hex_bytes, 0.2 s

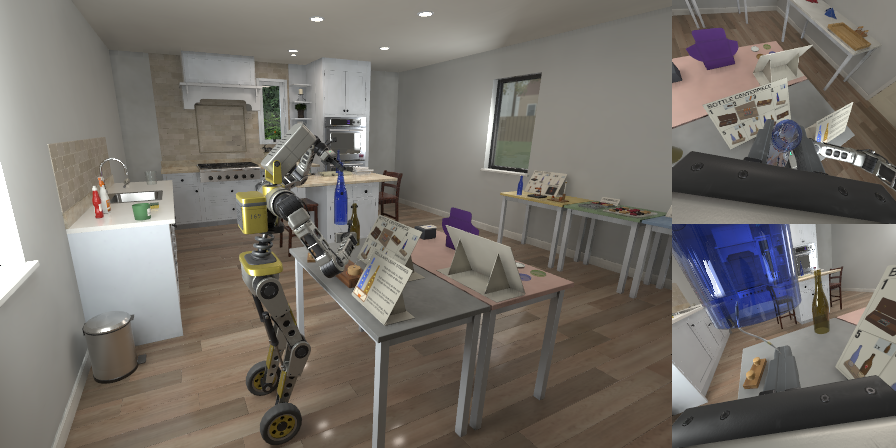R 33 565 1858, -18 13 98, 98 0 18, 0. L 34 203 1842, 74 64 -20, -26 0 -97, 29. Base. Camera 777, 0 26 96, 100 0 0

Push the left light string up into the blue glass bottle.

8A07A87AA800800800FFF779806863800800800FCE800800800
